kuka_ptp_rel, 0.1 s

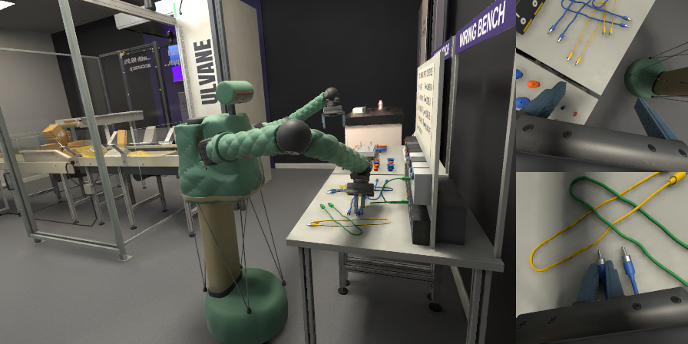R joints 102 30 -118 106 -94 100 -14, 724 -174 868, -2 -58 -82, -100 3 0, 13. L joints 119 92 -92 125 119 -91 -32, 516 458 1167, 13 -40 -91, -95 -32 0, 110. Torso joints 607. Base. Camera 860 -1398 1374, -42 87 -24, 91 41 -10

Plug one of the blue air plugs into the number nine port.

R: PTP_REL {A1 0.34, A2 0.03, A3 0.21, A4 0.00, A5 0.31, A6 0.29, A7 -0.20}
R: GRIP(0.0)
